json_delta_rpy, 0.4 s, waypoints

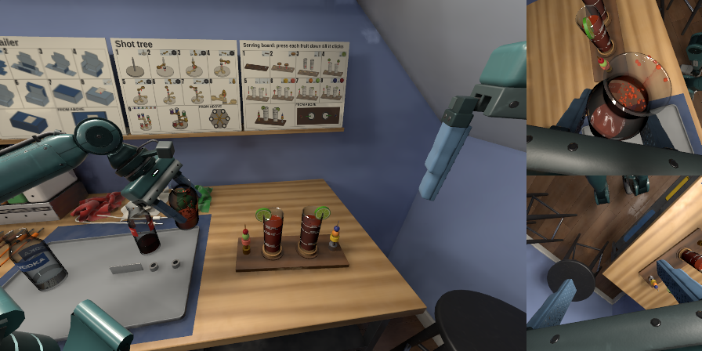R 337 -101 406, 0 0 -100, 0 100 0, 110. L 361 353 233, 36 -42 -84, -93 -13 -34, 58. Base. Head 26 29. Camera 111 40 510, 79 38 -48, 43 -90 0

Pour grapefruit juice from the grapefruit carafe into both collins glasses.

{"right": {"position": {"x": 0.0, "y": -0.1, "z": 0.1}}, "left": {"position": {"x": -64.2, "y": 46.8, "z": -55.4}, "rotation": {"roll": -14.6, "pitch": 9.2, "yaw": 2.5}, "grip": 0.42}, "base": {"forward": -0.5, "left": -0.4, "turn_left": 0.0}}
